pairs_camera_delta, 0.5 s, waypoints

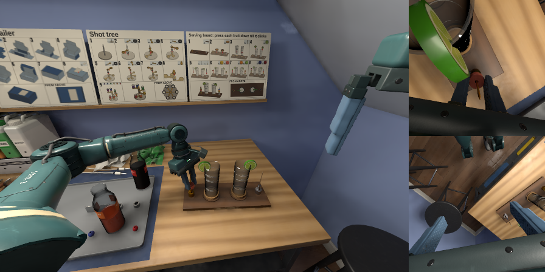R 225 23 175, 0 88 48, -90 -21 38, 110. L -52 181 574, 20 93 32, -61 37 -70, 24. Base. Head 26 29. Camera 510, 0 -88 -48

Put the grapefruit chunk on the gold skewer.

R: position x=+0 y=+0 z=+0 | L: position x=+0 y=+3 z=+2 rotation rx=+0.5 ry=+0.0 rz=+0.0 grip=+14
